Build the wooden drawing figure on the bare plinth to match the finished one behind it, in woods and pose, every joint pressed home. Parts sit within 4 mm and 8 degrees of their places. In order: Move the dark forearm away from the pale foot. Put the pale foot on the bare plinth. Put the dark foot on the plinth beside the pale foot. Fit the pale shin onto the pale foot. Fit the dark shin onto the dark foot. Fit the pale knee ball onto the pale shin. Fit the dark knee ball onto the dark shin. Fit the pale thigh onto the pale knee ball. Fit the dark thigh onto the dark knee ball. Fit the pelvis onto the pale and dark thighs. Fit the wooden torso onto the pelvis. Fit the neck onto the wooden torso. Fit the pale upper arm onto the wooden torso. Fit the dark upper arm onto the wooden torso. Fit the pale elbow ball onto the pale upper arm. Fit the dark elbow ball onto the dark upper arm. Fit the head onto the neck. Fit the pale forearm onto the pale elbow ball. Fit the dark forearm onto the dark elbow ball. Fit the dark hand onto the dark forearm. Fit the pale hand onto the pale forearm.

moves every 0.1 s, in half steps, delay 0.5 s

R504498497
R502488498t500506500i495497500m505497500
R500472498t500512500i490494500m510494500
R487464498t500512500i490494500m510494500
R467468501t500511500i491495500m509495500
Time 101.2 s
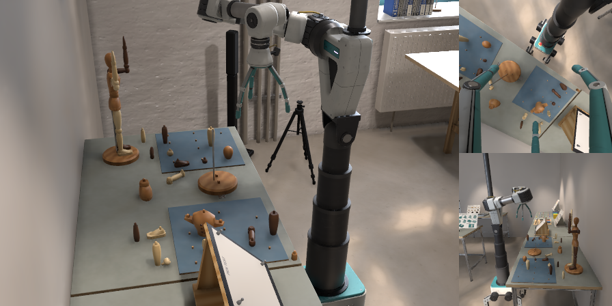C528 R524675656500600500526500403175t500404700i583548700m417548700e486611738

R441486502t500511500i490495500m510495500
R415506503t500511500i491495500m509495500
R401528504t500511500i491495500m509495500
R402544508t500511500i491494500m509494500
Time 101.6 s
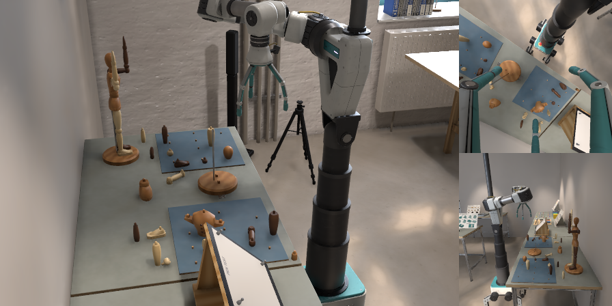C528 R524671656500600500526500403156t500416700i573542700m427542700e487610738

R422552508t500511500i491494500m509494500
R446554507t500511500i490494500m510494500
R472542504t500511500i490495500m510495500
R490524500t500511500i490495500m510495500
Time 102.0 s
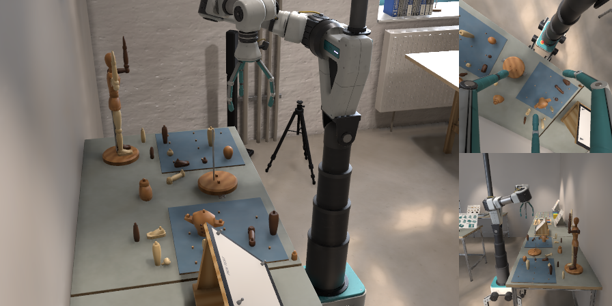C528 R513670657501600500526500403132t500428700i563537700m437537700e487611742

Rt500512500i490494500m510494500
Rt500512500i490494500m510494500
Rt500512500i490494500m510494500
Rt500512500i489494500m511494500
